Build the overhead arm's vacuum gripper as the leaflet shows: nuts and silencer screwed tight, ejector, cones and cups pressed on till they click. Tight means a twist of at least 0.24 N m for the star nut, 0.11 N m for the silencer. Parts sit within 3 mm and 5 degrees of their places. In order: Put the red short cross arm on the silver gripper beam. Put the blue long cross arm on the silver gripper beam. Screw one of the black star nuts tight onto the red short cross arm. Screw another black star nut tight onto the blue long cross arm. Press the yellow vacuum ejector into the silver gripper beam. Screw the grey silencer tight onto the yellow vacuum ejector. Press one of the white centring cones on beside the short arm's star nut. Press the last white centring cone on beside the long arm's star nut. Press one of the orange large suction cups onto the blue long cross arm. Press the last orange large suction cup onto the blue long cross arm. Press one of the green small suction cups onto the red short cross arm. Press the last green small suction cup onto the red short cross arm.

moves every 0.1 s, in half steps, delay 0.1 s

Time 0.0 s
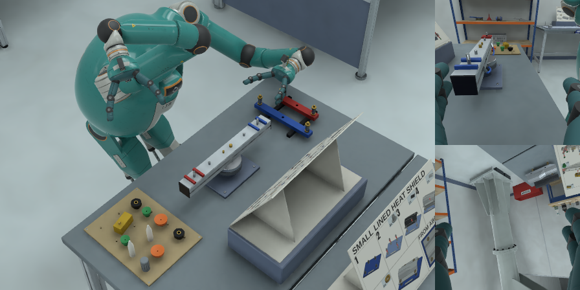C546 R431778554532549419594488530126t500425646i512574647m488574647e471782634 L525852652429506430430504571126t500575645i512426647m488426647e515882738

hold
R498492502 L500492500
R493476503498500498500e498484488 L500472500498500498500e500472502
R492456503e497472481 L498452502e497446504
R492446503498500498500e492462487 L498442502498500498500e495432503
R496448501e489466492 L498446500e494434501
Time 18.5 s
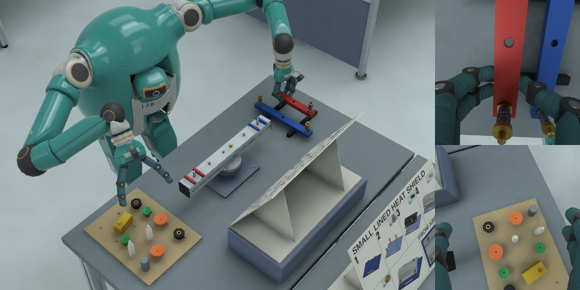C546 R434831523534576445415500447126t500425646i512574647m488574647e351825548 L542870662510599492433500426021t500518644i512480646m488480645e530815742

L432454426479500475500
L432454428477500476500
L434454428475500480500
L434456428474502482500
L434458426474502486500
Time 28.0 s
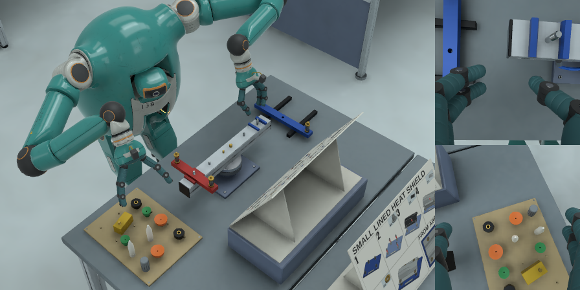C546 R434831523534577445415500447126t500425646i512574647m488574647e351825548 L520858639519596478433497426049t500534646i512467647m488467647e537799723

L561530567527500522500
L556528563523500522500
L542528546516500516500
L527526526511500510500
L512516512
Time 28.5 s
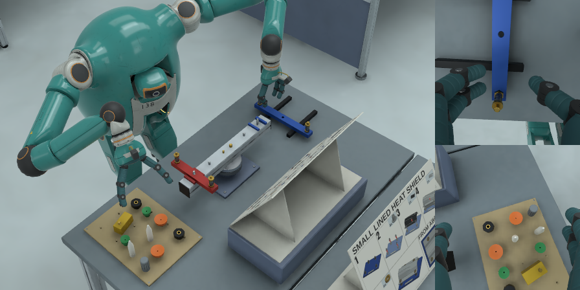C546 R434831523534577446415500447126t500425646i512574647m488574647e351825548 L534866655501600498433499426049t500534646i512467647m488467647e534799731

hold
hold
hold
L500518498t500499500i500501500m500501500
L503538496t500490498i500508499m500508499
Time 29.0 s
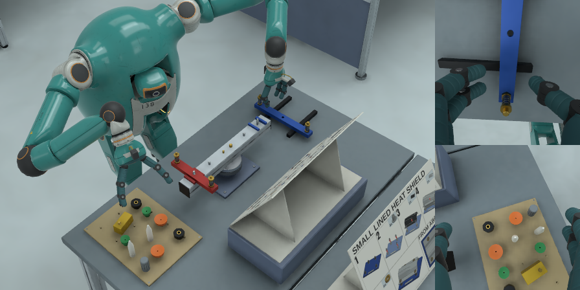C546 R434831523534577445415500447126t500425646i512574647m488574647e351825548 L535868656500600499433500426049t500534646i512467647m488467647e534800731

L503548496t500496500i500503500m500504500
L503546496t500490498i500508499m500508499
L502538498500502500500t500480494i500516496m500516496
L502528498t500502500i500500501m500499500
L500524500t500507502i500496501m500496501
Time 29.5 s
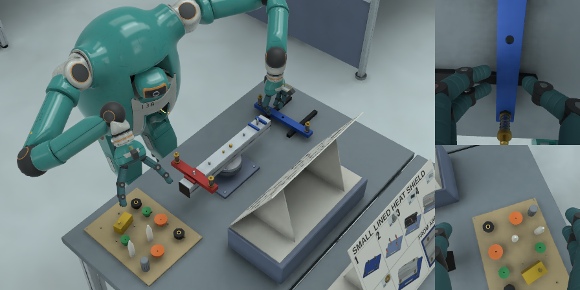C546 R434831523534577446415500447126t500425646i512574647m488574647e351825548 L535879655500600500433500426021t500517642i512480645m488480645e536805729

L498522502t500514504
L500514500t500508502m500496501
Lt500502500
Lt500495500i500505500m500504500
Li500505500
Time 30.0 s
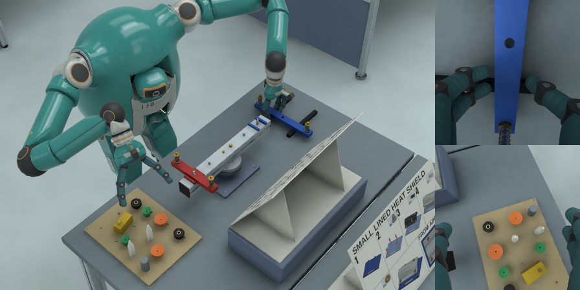C546 R434831523534577445415500447126t500425646i512574647m488574647e351825548 L535882655500600500432500426040t500530646i512473646m488473646e536806728

L500502500
Lt500495500i500505500m500504501
Lt500495500i500505500
Lt500495500m500504500
Lt500500499i500501500m500505500
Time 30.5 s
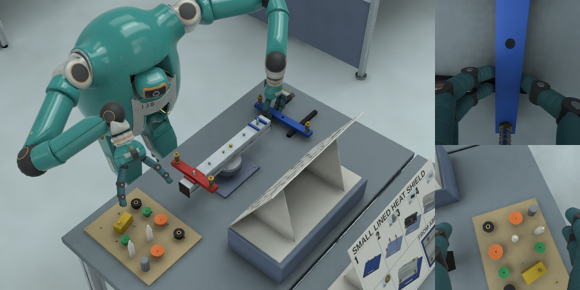C546 R434831523534577445415500447126t500425646i512574647m488574647e351825548 L535882655500600500432500426027t500522646i512479647m488476647e536806728

Li500499500m500505500
Lt500501500m500505500
hold
Lm500505500
Lt500493497i500506498m500505498
Lt500478491i500518494m500517494
Lt500466482i500528488m500527488
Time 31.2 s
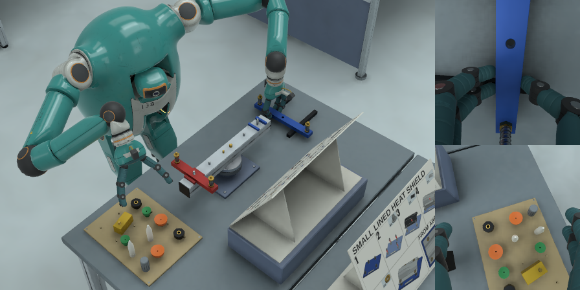C546 R434831523534577446415500447126t500425646i512574647m488574647e351825548 L535882655500600500432500426023t500521645i512481646m488481646e536806728

Lt500464479i500529486m500529486
Lm500529486
Lt500465480
Li500529486
hold
L498492500
L498474500
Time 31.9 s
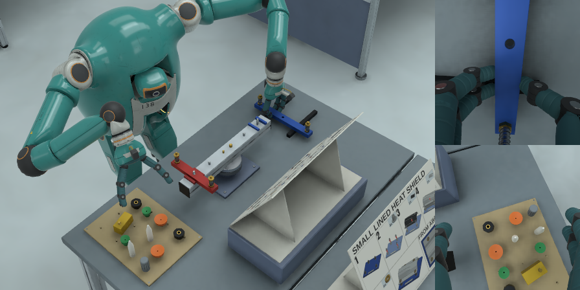C546 R434831523534577445415500447126t500425646i512574647m488574647e351825548 L535882655500600500432500426021t500520644i512481646m488482646e536806728

L497454493e498474502
L488442482498500498500
L476434468497500495500
L464430456497500495500
L457426447495500495500
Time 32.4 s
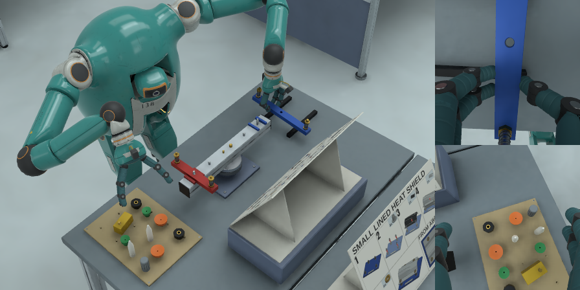C546 R434831523534577445415500447126t500425646i512574647m488574647e351825548 L531869651502600499432500426021t500520644i512481646m488482645e536801724

L456428443495500495500
L454432443495500495500
L450436440495500493500
L448442438495500493500
L448450438495500495500e499482423
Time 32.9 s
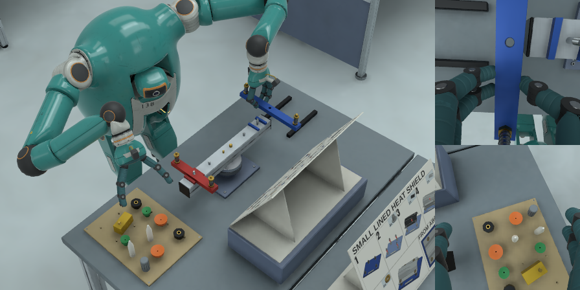C546 R434831523534577445415500447126t500425646i512574647m488574647e351825548 L518850635507600495432500426021t500520644i512481646m488482645e538798706

L457466447495500495500
L471486465
L484498482498500498500
hold
hold
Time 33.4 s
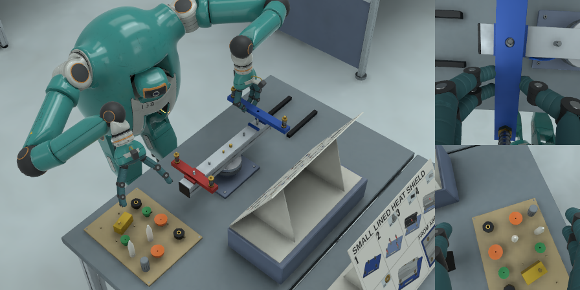C546 R434831523534577445415500447126t500425646i512574647m488574647e351825548 L510845624509599492432501426021t500520644i512481646m488482645e538797695

hold
L500498500498500498500
L500500500
L498506502
L498514502501500496500
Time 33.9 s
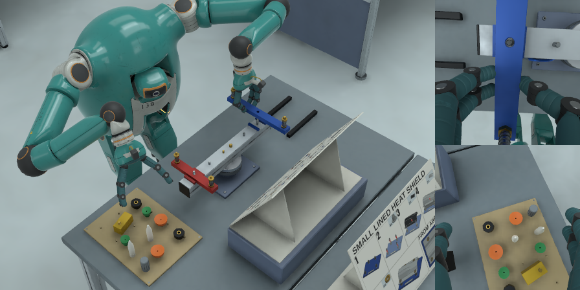C546 R434831523534577445415500447126t500425646i512574647m488574647e351825548 L510845624510599492433501426021t500520644i512481646m488482645e538797696

L500516500
L500514500
L500510500500500498500t500466481i500530485
L500510500
L500510500
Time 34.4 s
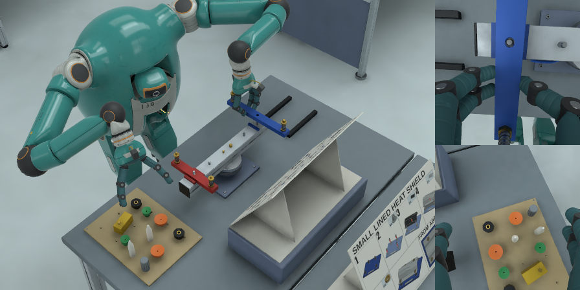C546 R434831523534577445415500447126t500425646i512574647m488574647e351825548 L510850625512599493433503426021t500520644i512481646m488482645e538799695

L500508500
L500504500
hold
hold
hold
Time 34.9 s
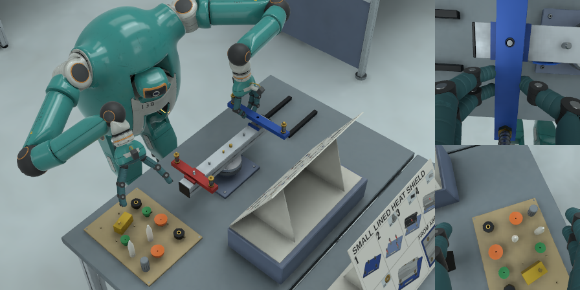C546 R434831523534577445415500447126t500425646i512574647m488574647e351825548 L510852625512599493433503426021t500520644i512481646m488482645e538800695

L498502502
L498506502
L498506502
L498504502
L498502500
L498502498
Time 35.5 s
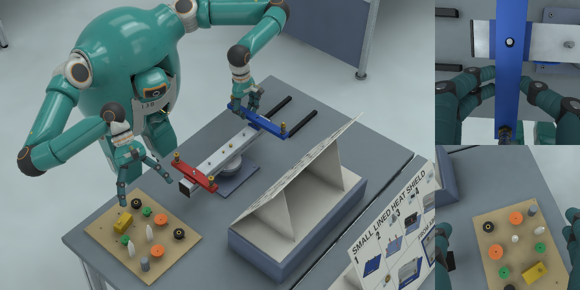C546 R434831523534577446415500447126t500425646i512574647m488574647e351825548 L510853625512599493433503426021t500520644i512481646m488482645e538801695

L500500498
L502500498
L502500500
L502500502
L500502502
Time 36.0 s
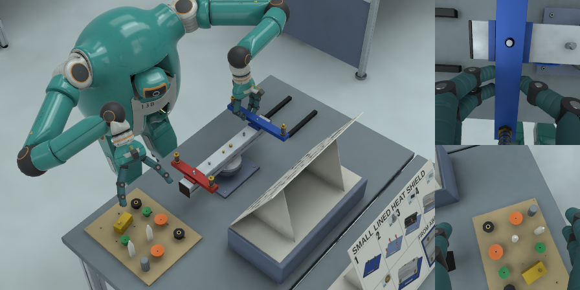C546 R434831523534577446415500447126t500425646i512574647m488574647e351825548 L510854625512599493433503426021t500520644i512481646m488482645e538801695

L498506500
L498508500
L498508500
hold
hold
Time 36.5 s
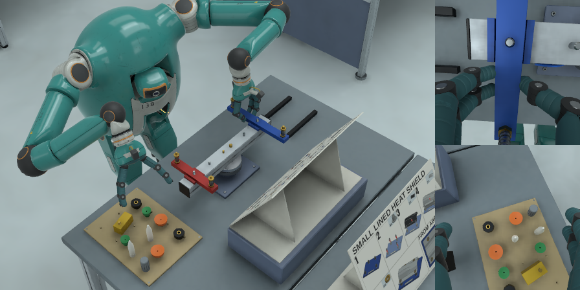C546 R434831523534577446415500447126t500425646i512574647m488574647e351825548 L510856625512599493433503426021t500520644i512481646m488482645e538802695

L500498500
Lt500466482i500531484m500529487
L500500500t500474488i500524489m500522491
Lt500491497i500509497m500508498
Lt500501500i500499500m500499500
Lt500502500i500498500m500498500
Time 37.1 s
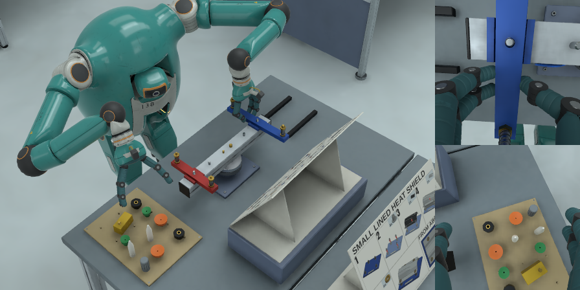C546 R434831523534577445415500447126t500425646i512574647m488574647e351825548 L510856625512599493433503426022t500521645i512481646m488481646e538802695

Lt500503500i500497500m500497500
Lt500503500i500496500m500496500
Lt500507500i500493500m500493500
Lt500505500
Li500496500
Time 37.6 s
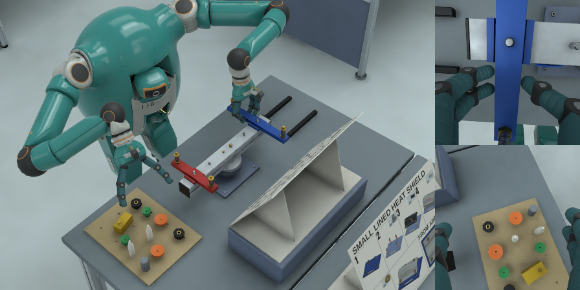C546 R434831523534577446415500447126t500425646i512574647m488574647e351825548 L510856625512599493433503426035t500527645i512475646m488475646e538802695

Lt500501501m500498501
hold
hold
R504504501501494504500t500508500i500492500m500492500e496486499 L500482500
R508510499503488510500t500512500i500488500m500488500e494476497 L504462501
R512520498504480517500t500511500i500489500m500489500e499476496 L517458507493500491500
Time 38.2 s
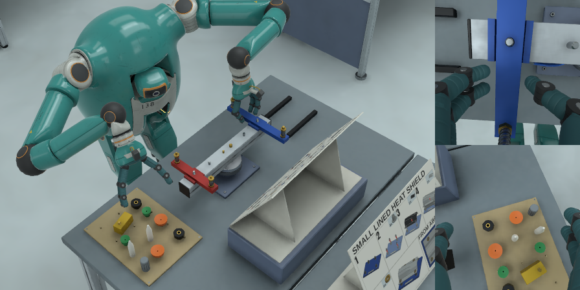C546 R435832523534578448418497443118t500432646i512567647m488567647e350822548 L510852625512599492433503426040t500529646i512472646m488472647e538800695

R516532498505474521500t500509499i500490499m500490499 L533468513484498484500
R518536499507472523500t500507500i500489500m500489500 L544480516479494477500
R518538501507472523500t500506500i500489500m500489500 L552492518476494472500
R518538499507470523500t500506500i500488500m500488500 L552504518476494472500
R518538499507470521500t500507500i500489500m500489500 L552508518478494473500
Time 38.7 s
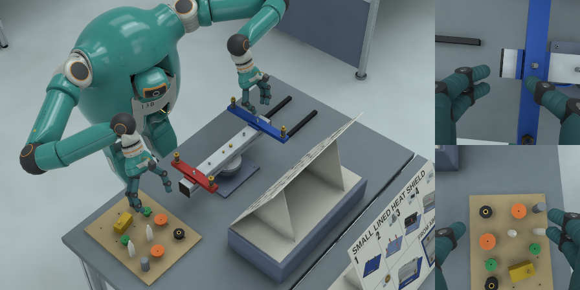C546 R440842523527588461438485423090t500443646i512551647m488551647e355821546 L522848628534591475436502423040t500529646i512472646m488472647e538798709

R518538499507470521500t500507500i500489500m500489500 L552514518478494473500
R518538499507470519500t500508500i500488500m500488500 L554516518478494471500t500504500i500496500m500496500
R520538499508468517500t500508500i500488500m500488500 L562518521478492471500t500512500i500488500m500488500
R519538497508468517500t500509500i500494500m500494500 L571522524480492471500t500520500i500480500m500480500
R519536497510468518500t500509500i500495500m500495500 L581524526484492473500t500522500i500478500m500479500e489506551
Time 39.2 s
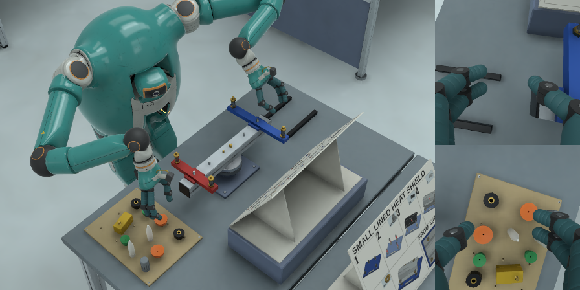C546 R445853523520595475466483407063t500455646i512535647m488535647e363823545 L540852633558572461442502418059t500539646i512463647m488462647e537801724

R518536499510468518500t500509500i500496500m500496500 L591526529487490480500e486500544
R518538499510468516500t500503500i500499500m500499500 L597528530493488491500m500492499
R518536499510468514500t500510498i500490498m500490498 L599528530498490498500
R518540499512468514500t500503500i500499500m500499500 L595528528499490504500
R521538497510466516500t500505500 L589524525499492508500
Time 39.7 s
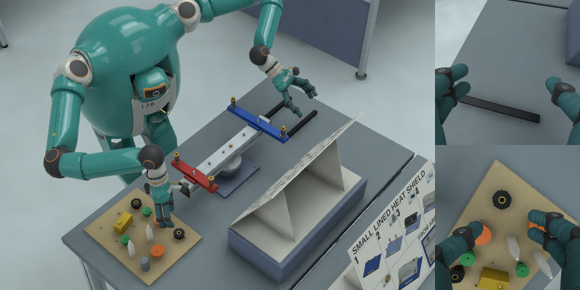C546 R449864523511599490499490400044t500466645i512528646m488528646e373825546 L566860641567565464451502413089t500554646i512447647m488448647e533800734

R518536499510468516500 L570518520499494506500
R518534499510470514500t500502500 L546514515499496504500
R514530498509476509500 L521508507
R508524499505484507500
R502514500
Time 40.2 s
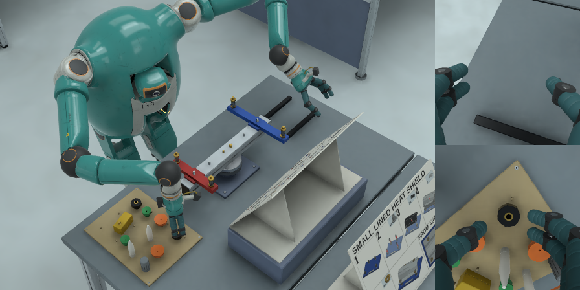C546 R453873523500600500524500403046t500468645i512531647m488531647e383826547 L577863644566567465454499411090t500554646i512447647m488447646e533800736

hold
hold
R498496500500494500500 L500500500
R494494499500486500500
R488496498500478500500
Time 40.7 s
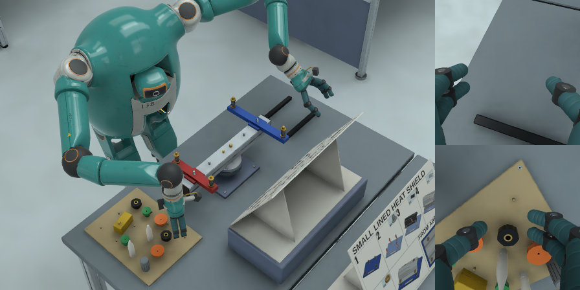C546 R453872523500600500530500405046t500468645i512531647m488531647e383825547 L577863644566567465454499411090t500554646i512447647m488447646e533800736

R482500497500470500500
R482500497498466500500
R482502495498464500500
R482502495500464500500e482504499
R482502497500466500500
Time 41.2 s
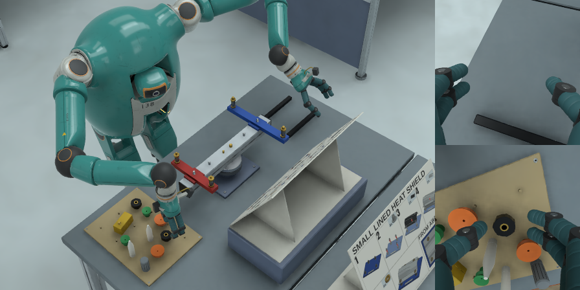C546 R448873522500600500558500419046t500468645i512531647m488531647e378825546 L577863644566567465454499411090t500554646i512447647m488447646e533800736

R482502497500466500500
R482504497500468500500
R488510498500476500500
R492512499500486500500
R496508499
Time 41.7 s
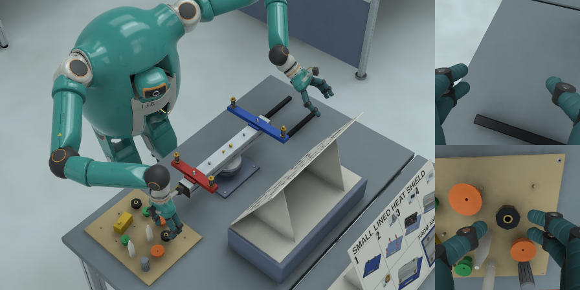C546 R444875521500600500577500436046t500468645i512531647m488531647e374825546 L577863644566567465454499411090t500554646i512447647m488447646e533800736

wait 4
R502500500
hold
hold
hold
R498510500500498500500t500503499i500498499m500498499
R498520500t500512497i500490498m500490498
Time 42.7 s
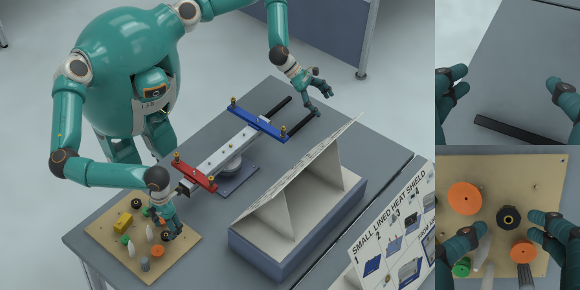C546 R444876521500600500577499436045t500468645i512531647m488531647e374826546 L577863644566567465454499411090t500554646i512447647m488447646e533800736

R498522500502500500500t500503500i500497500m500497500
R498520500t500512497i500490498m500490498
R500518500t500497502i500502501m500502501
R500516500
R500510500
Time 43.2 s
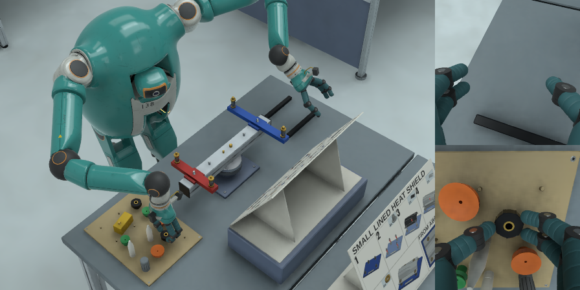C546 R444881521500600500577500436033t500475645i512525646m488525646e374828546 L577863644566567465454499411090t500554646i512447647m488447646e533800736

Rt500497501
hold
Rt500505500i500495500m500495500
hold
Rt500506500i500495500m500495500
Rt500506500i500495500m500495500
Rt500501500i500495500m500499500
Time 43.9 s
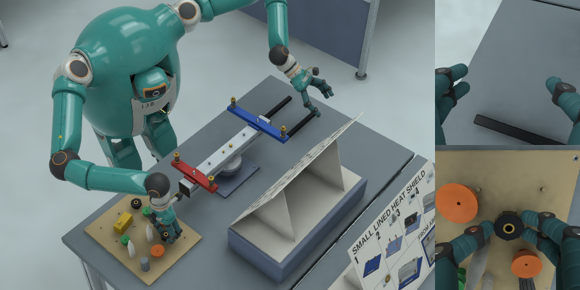C546 R444881521500600500577500436027t500477646i512522647m488522647e374828546 L577863644566567465454499411090t500554646i512447647m488447646e533800736

Rt500508497i500495498m500495498
Rt500522490i500484494m500483494
Rt500535482i500475489m500474489
Rt500528487i500479492m500478492
hold
Rt500526488
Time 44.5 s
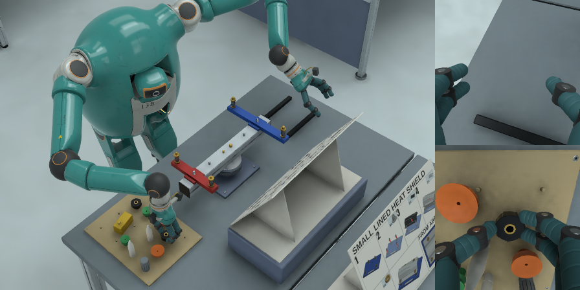C546 R444881521500600500577500436024t500480645i512521646m488522646e374828546 L577863644566567465454499411090t500554646i512447647m488447646e533800736

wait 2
R500482500
R501462504498498498500
R508452515491494493500
R514452530485490490500
R520454541482486485500
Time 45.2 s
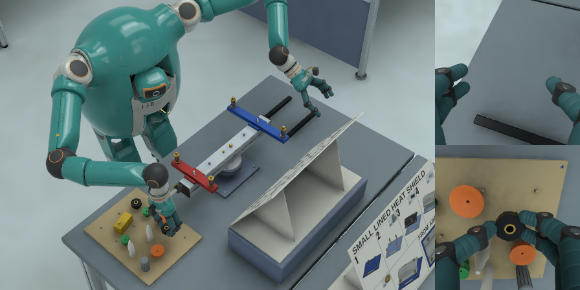C546 R446872525505600494580493440024t500480645i512521646m488522646e371825545 L577863644566567465454499411090t500554646i512447647m488447646e533800736

R524454546478482483500
R525454550476482482500
R527450552478482485500e494496499
R530444559485478490500
R533442563493476495500
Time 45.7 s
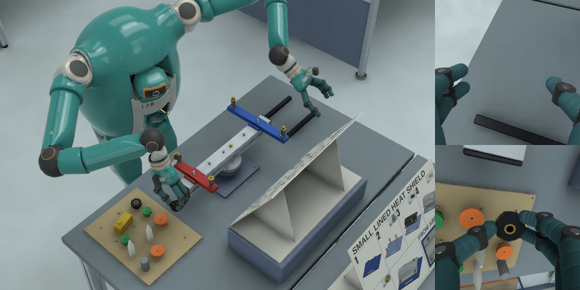C546 R453858538522595477586470459023t500480645i512521646m488522646e369822545 L577863644566567465454499411090t500554646i512447647m488447646e533801736

R536444560501476504500
R534448555510478514500e561450497
R531456549515480520500e563430499
R528462544519482523500t500527487i500477491m500476491e562430505
R528466542519482523500e561436511
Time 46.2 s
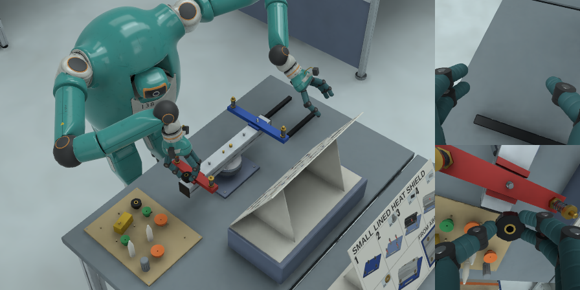C546 R462845554513599490596485476023t500480645i512521646m488522646e384808545 L577863644566567465454499411090t500554646i512447647m488447646e533800736

R525470538515484522500m500476490e559444514
R518484527512490516500e543468512
R510498516509494509500
R503504507
hold
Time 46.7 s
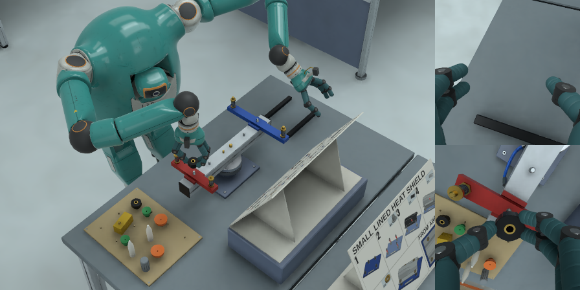C546 R466841560500600501599500484023t500480645i512520646m488521646e394801548 L577863644566567465454499411090t500554646i512447647m488447646e533801736

hold
hold
R500510498
R500520498498500500500
R500522498
R500518498
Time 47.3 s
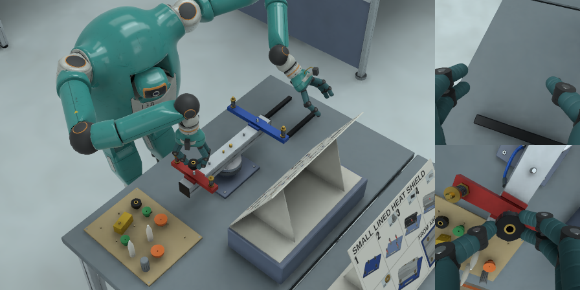C546 R466844560501600500599499484023t500480645i512520646m488521646e394802547 L577863644566567465454499411090t500554646i512447647m488447646e533800736

R500516500
R500516500
R500514500
R500512500
R500508498
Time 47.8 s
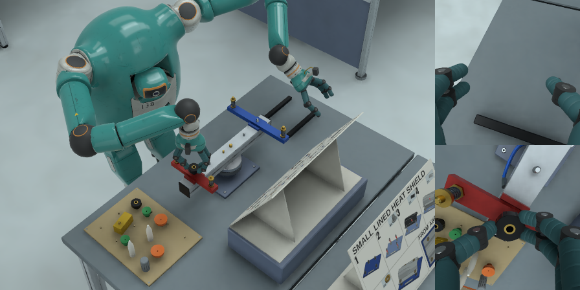C546 R466849560501600500599499484023t500480645i512520646m488521646e393804547 L577863644566567465454499411090t500554646i512447647m488447646e533800736

R500506498500500502500t500531484i500475489m500474489
Rt500534481i500472487m500471487
Rt500535480i500471486m500469486
R500504498500502500500m500470486
R500504498500510500500
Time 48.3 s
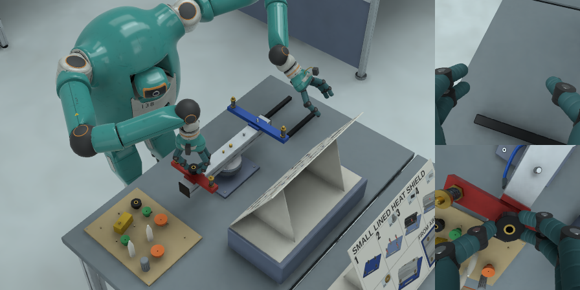C546 R466849560500600499599499483023t500480645i512520646m488521646e394804547 L577863644566567465454499411090t500554646i512447647m488447646e533801736

R500504500500526500500
R500502500502562500500
R500502500502594500500
R500504500500608502500
R500504500500610502500
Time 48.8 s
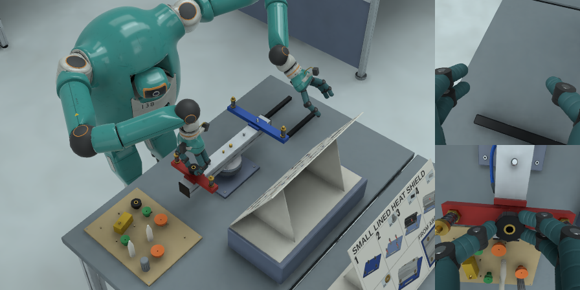C546 R466849560500600499569499428023t500480645i512520646m488521646e394804547 L577863644566567465454499411090t500554646i512447647m488447646e533800736

R500504498502610500500
R500504498502610500500
R498504500502612500500
R498504500500612500500
R498504500500610500500
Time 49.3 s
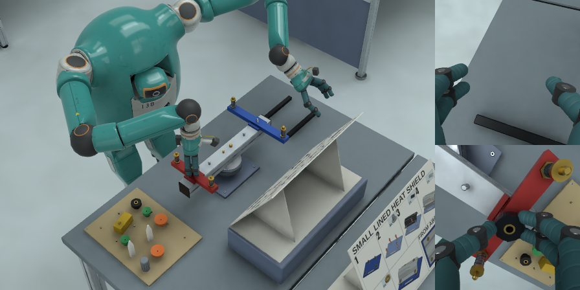C546 R467849560500600499473499404023t500480645i512520646m488521646e394804547 L577863644566567465454499411090t500554646i512447647m488447646e533800736

R498504500502610500500
R498504500502610500500
R498504500502610500500
R498504500502610500500
R498504502502610500500e498492500
